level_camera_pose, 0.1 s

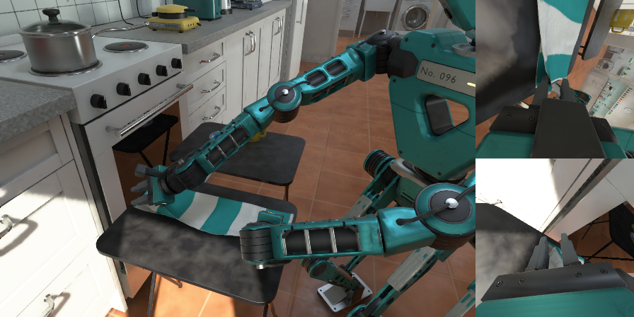R -269 533 646, -78 56 27, -14 -59 80, 26. L 94 538 526, 25 62 75, 20 -79 58, 26. Camera 1160, 1 53 85, 100 -1 0
R433633412422556527486441580026 L523634381525562575520421558026

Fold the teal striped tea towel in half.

L523634382525562575520421558026
